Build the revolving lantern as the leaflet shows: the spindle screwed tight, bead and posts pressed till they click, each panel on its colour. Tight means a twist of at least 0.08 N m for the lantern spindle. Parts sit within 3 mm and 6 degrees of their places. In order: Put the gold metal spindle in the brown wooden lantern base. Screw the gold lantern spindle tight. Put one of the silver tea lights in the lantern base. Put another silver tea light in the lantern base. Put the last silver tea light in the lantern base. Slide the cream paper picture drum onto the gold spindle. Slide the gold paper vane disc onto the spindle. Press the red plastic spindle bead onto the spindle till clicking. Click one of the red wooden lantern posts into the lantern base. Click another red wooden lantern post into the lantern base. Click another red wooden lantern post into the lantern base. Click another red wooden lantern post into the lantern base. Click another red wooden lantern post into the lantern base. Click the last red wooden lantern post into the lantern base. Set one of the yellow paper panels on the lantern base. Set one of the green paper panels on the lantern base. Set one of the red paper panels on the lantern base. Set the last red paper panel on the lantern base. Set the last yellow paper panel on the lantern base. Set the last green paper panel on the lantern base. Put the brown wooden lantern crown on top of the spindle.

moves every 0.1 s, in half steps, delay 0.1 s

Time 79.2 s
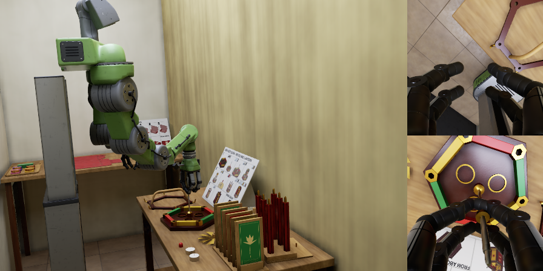C508 R482623693500600500452500588000t519493645i518504645m482506646r482494646e451571624 L404609776500600499589500454030t518523647i518477647m482477647r482523647e401560701

R511498484501612498500
R510496482501612498500
R504498481500614500500
R502498480500614500500
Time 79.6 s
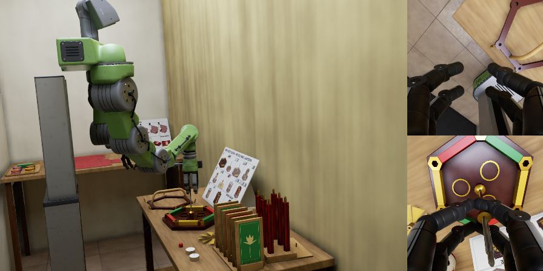C508 R483623690500600500531500595000t519494645i518505646m482506646r482494646e450574621 L404609777500600499589500454030t518523647i518477647m482477647r482523647e401560701

R497498481500612500500
R494498481498610499500
R491498484500594500500
R494498488501572498500
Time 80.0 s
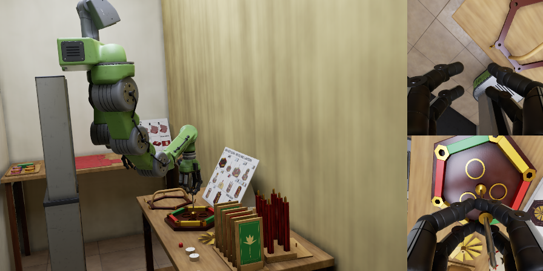C508 R481623688500600499588501547000t519494645i518505646m482506646r482494646e449576619 L404609777499600499589500454030t518523647i518477647m482477647r482523647e401560701

R494498491501542498500
R497498491500518500500
R499498492
hold
